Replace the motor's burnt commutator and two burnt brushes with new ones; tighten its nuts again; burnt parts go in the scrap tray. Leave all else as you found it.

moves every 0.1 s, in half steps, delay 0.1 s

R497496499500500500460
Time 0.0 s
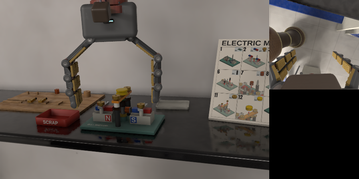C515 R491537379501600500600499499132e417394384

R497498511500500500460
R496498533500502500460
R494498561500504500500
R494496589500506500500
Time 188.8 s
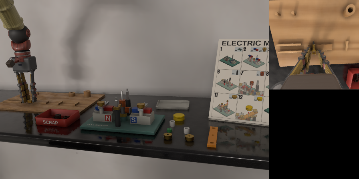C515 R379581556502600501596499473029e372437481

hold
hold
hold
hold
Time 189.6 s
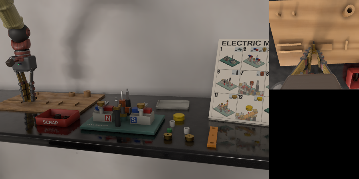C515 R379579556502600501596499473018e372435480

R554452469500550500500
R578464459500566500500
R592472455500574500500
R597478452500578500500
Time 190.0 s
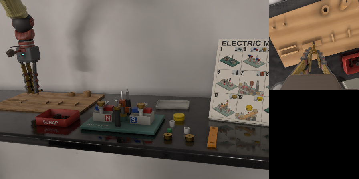C515 R389569551502600501583499444018e377427474

R599478451500578500500
R598478450500580500500
R598476450500580500500
R596476451499580498500
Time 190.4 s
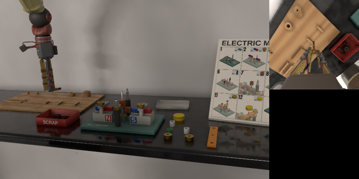C515 R410565541501600501539501408017e388422468

R597476452499578498500
R597478452499578498500
R596478451500580500500
R595476452500580500500
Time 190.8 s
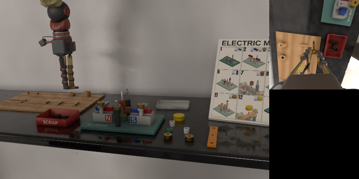C515 R431561531501600500481501402017e399419461

R595474452499580498500
R595476452499578498500
R595478452499578498500
R596478451499580498500
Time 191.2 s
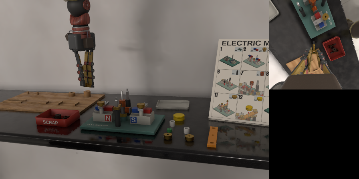C515 R452557521500600500430500429017e409417455

R596476451499580498500
R595476452499578498500
R591478454499576498500
R581484457501568497500
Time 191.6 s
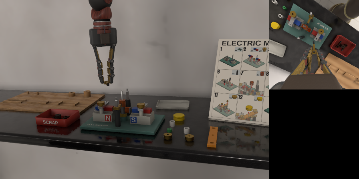C515 R473552511500600500402500479017e418418449

R569488464501558497500
R547498473500544500500
R529506483500530500500
R513510490499516498500
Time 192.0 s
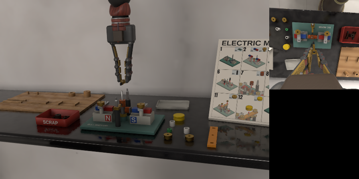C515 R488551503500600500403500522017e426420445

R502510496
R497508499
R496508498
hold
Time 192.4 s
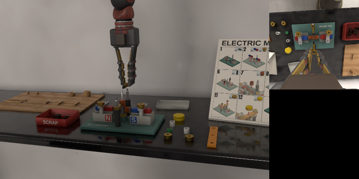C515 R490554502500600500404500529017e427422445

hold
hold
hold
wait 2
R495496499
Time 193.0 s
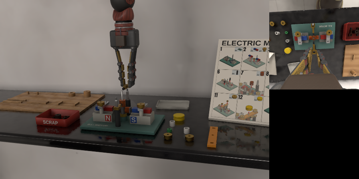C515 R490555502500600500404500529017e428422445

hold
R495496499
hold
hold
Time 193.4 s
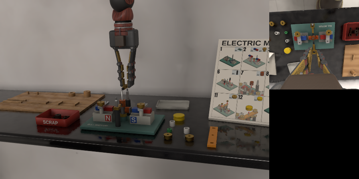C515 R489555503500600500404500529017e427422445

hold
R499496498
R500498500500502500500
R500500500
R499500498
R498502497
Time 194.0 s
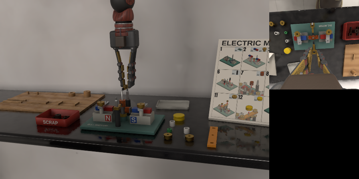C515 R490555503500600500405500530017e428423446

R496506498
R496508498
R496508498
R498506497
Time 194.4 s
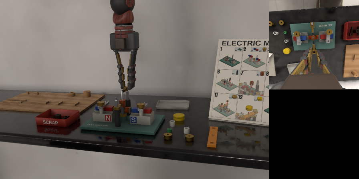C515 R490557503500600500405500530017e428424446

R498506497
R499506498
R496508498
R496514498
